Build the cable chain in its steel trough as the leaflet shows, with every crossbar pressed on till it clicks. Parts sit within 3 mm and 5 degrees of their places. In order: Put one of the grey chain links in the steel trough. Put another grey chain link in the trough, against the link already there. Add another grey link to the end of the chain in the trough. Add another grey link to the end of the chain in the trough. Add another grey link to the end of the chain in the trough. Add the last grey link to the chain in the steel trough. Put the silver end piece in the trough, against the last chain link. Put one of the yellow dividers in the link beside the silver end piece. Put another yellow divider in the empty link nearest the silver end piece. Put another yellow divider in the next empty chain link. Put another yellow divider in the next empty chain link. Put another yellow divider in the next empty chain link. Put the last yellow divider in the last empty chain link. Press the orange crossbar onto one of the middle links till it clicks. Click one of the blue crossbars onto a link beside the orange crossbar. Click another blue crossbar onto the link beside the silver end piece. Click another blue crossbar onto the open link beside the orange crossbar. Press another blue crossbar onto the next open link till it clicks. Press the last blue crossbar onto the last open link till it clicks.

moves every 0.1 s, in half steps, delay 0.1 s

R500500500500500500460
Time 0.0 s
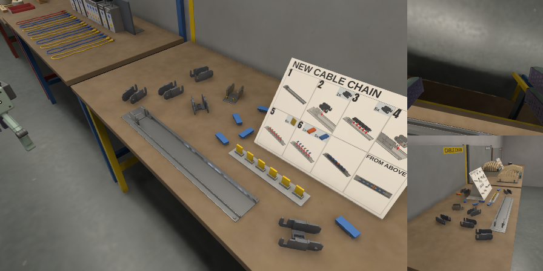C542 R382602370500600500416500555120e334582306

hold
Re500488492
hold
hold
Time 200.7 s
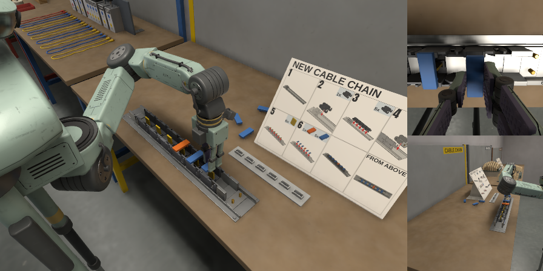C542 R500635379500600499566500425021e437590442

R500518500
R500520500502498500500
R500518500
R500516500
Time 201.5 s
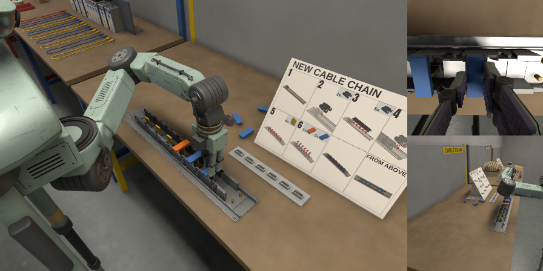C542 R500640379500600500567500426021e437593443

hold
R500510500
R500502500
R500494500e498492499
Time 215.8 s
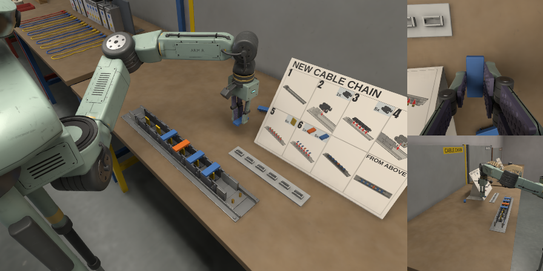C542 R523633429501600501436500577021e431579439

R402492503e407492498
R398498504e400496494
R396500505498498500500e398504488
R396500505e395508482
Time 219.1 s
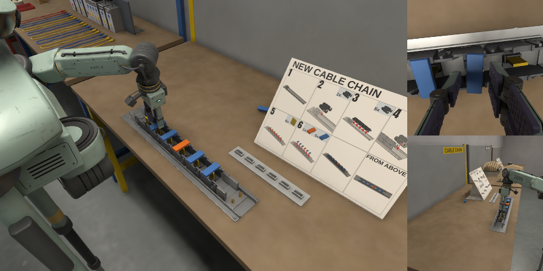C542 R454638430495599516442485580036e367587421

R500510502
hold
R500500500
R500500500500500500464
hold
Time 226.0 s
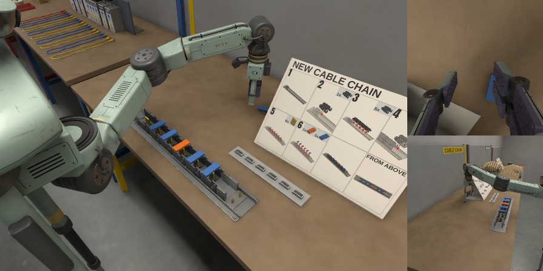C542 R546635459500600499533501594046e464592434

R549526517504518499500
R525528508504508499500
R510518506
hold
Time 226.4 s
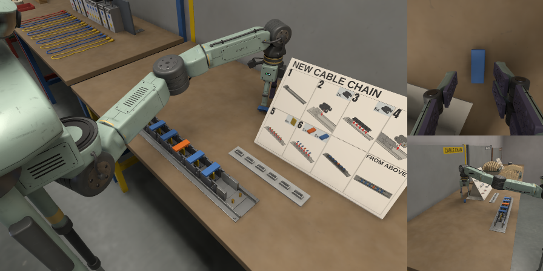C542 R555640462500600500544500590046e473595430

hold
hold
R499520502500500500489
R499538502
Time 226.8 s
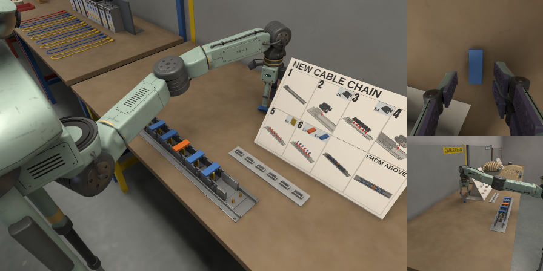C542 R555641463500600501544499590046e472596430

R499542502
R500532500
R500518500500498500500
hold
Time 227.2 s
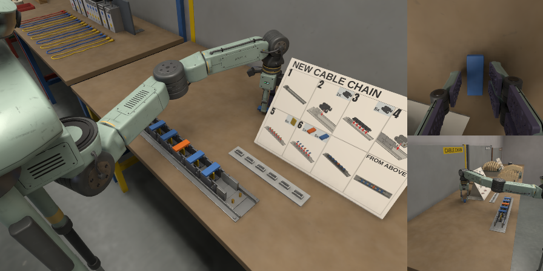C542 R555649463500600500543500590035e471600432

hold
R500500500500500498465
hold
hold
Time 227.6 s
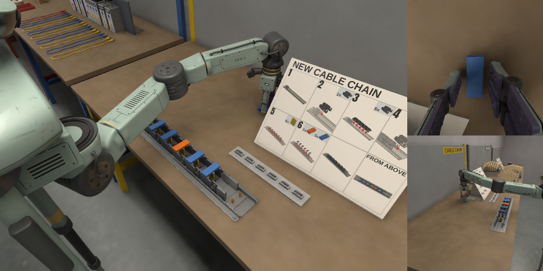C542 R555650463500600500543500590033e471600432

hold
hold
hold
R500496500
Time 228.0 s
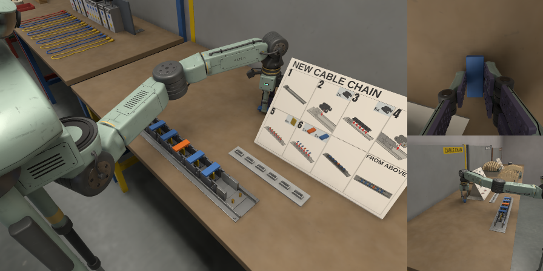C542 R555649463501600500543500590021e471600432

R500480500e507482496
R500462500
R500442500
R496434499
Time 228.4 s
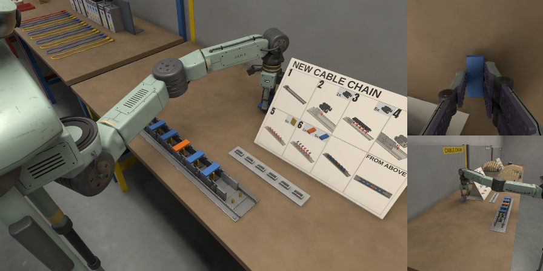C542 R555644463501600500543500590021e472596430

R476442495500494502500
R453456493500486502500
R425476489500478500500e413480542
R404490484498472500500e386486546
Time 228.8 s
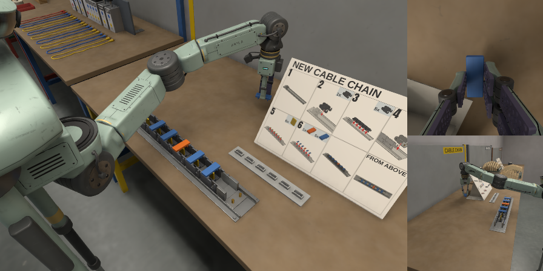C542 R548632462500600501536499593021e461590435

R393496483498468500500e382494541
R393500483496468501500e388496529
R393502483496468501500e387496519
R391500483498468500500e387496511
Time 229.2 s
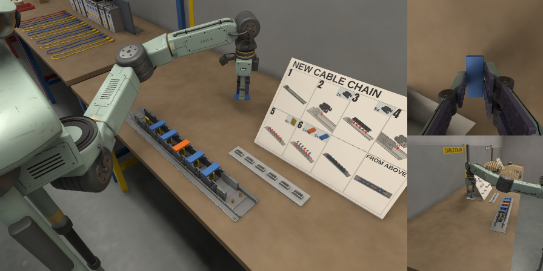C542 R525631458501600501513499599021e434589442

R391500483496468501500e392498504
R389502482497468503500e392496495
R393502483499468502500e396496488
R393500483498468500500e394496480
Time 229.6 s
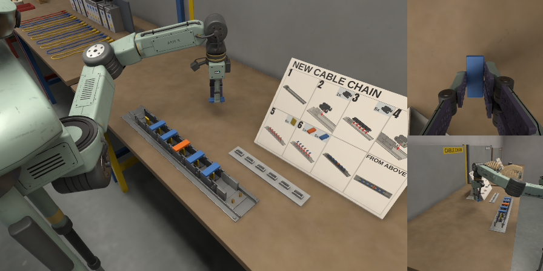C542 R501631454500600501489499599021e410588441

R392500481496468501500
R391502483496468501500
R391502483498468500500e397502459
R393500483499468502500e402498452
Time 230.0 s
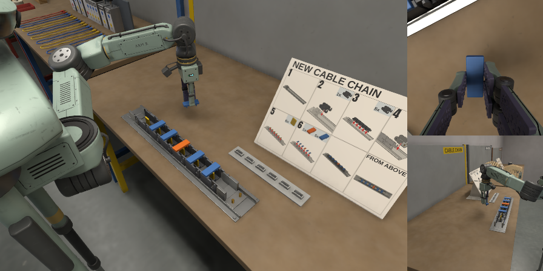C542 R477631450501600501465500594021e387588434

R390500481499468502500e404500445
R391502483498468500500e405508439
R397504484498468500500e415508436
R412508484498472500500e430506439
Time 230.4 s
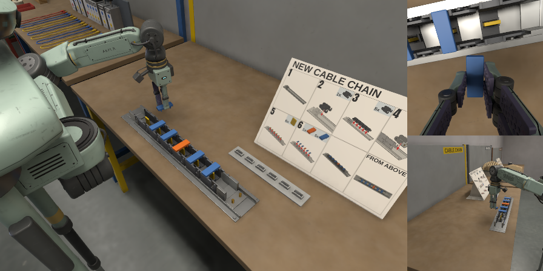C542 R454632446501600501444500583021e366589421

R436514489499480502500e448492447
R464518494499490502500e472478461
R483512498e487484479
Re494496493
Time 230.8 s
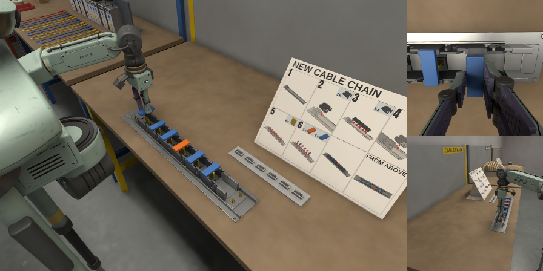C542 R441635444499600500434499575021e358587412

hold
hold
R502512500
R502520500
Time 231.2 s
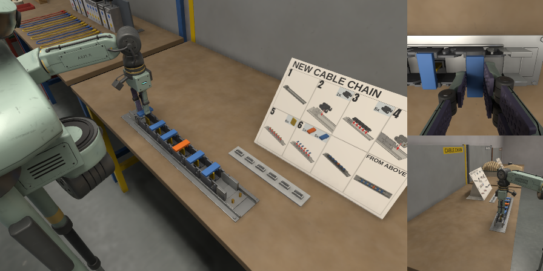C542 R441636444499600500434500575021e358587412

R502522500
R500520500
R500518500
R500516500
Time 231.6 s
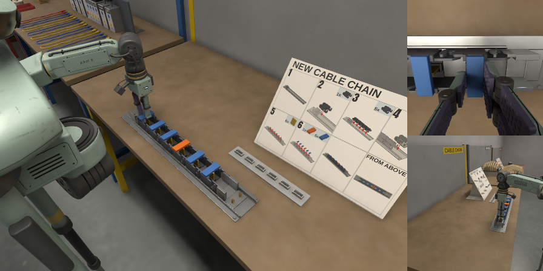C542 R442640444499600500434500575021e358590413

R500514500
R500518500
R500520500
hold
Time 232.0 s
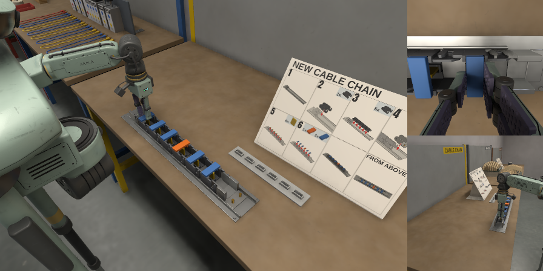C542 R442641444500600501434499575021e358590413

R500510500
R500504500e500496498
R500496500500500498500e501492496
R500490500
R500488500
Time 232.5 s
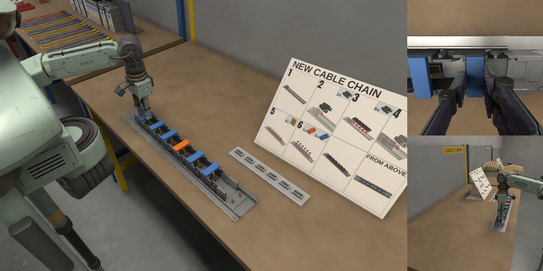C542 R442640444500600500434500575021e358589412

hold
hold
hold
R502506500
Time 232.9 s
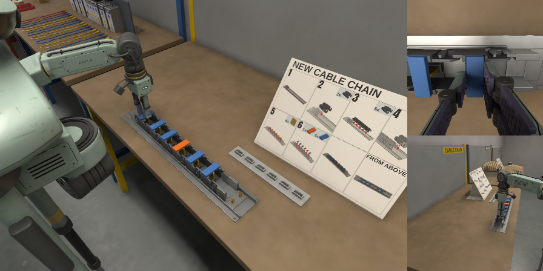C542 R442639444500600500434500575021e358589412

R502512500
hold
R500502498500500500511
hold
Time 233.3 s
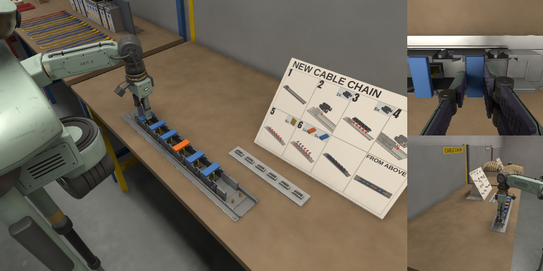C542 R442641444500600501434500575021e358590412

hold
hold
R500498502
R500486502
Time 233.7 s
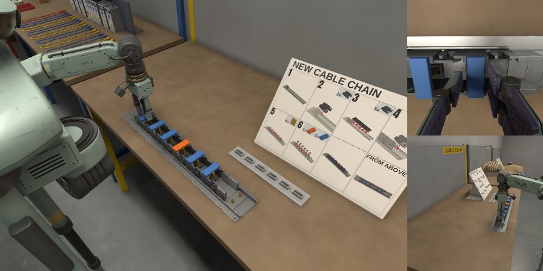C542 R442641444500600500434500575032e358590412

R500470500500500500540
R500452500500500500540
R500440500500500500540e507472496
R500430500498500500537e511460493
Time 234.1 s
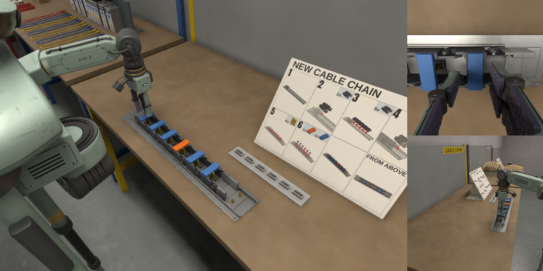C542 R442632444500600501434500575047e359586412

R500424500
R502422500
R500424500500500500500
R500442498
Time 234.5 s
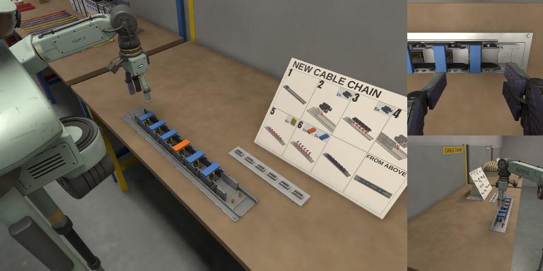C542 R442615444500600500434500575079e362578411

R500462500e507478494
R500482502
hold
hold
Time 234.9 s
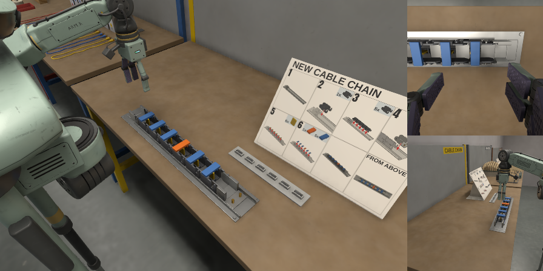C542 R442608444500600500434500575079e363575410

hold
hold
hold
hold
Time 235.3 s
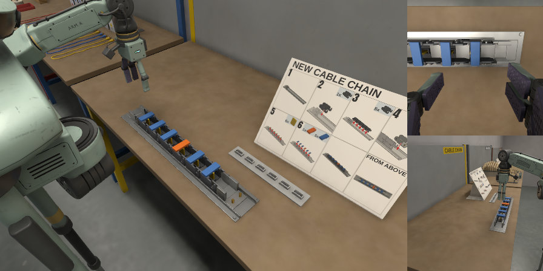C542 R442608444500600500434500575079e363575410

hold
hold
hold
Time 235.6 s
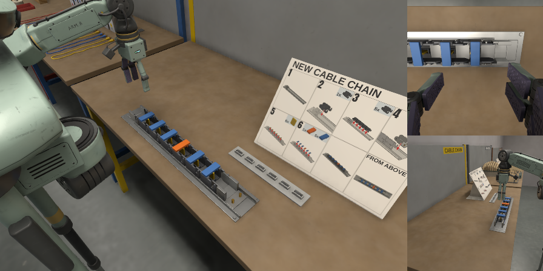C542 R442608444500600500434500575079e363575410

hold
hold
hold
hold
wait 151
done
